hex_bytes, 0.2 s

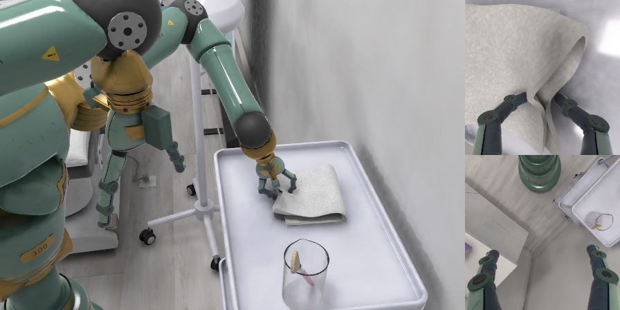R -89 311 359, 0 100 0, 63 0 78, 83, tips 0 -50 96, 0 49 97. L 91 666 753, 35 93 4, -93 36 -10, 23, tips 0 17 96, 0 -17 96. Camera 1535, -1 60 80, 100 1 0

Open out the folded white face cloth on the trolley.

8008008008008008000008008008008008008008107EA7FA71A80380AAFB8008198088007D5811
